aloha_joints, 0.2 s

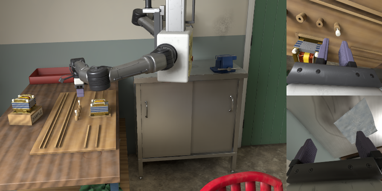R joints 115 29 70 119 67 86 29, 48 -623 282, 0 0 -100, 0 100 0, 94. L joints 81 49 -85 105 84 -90 -103, 518 250 112, 0 0 -100, 37 -93 0, 27. Torso joints 307. Base. Camera -195 1794 703, 20 -92 -35, -98 -21 -2
[1.416, 0.862, -1.476, 1.825, 1.465, -1.574, -1.803, 0.28, 2.008, 0.504, 1.217, 2.083, 1.176, 1.496, 0.501, 1.00, 0.307, 0.000, 0.000, 0.000]

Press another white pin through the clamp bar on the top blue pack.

[1.413, 0.849, -1.479, 1.812, 1.460, -1.569, -1.886, 0.28, 2.008, 0.504, 1.215, 2.082, 1.176, 1.497, 0.502, 1.00, 0.307, 0.000, 0.000, 0.000]
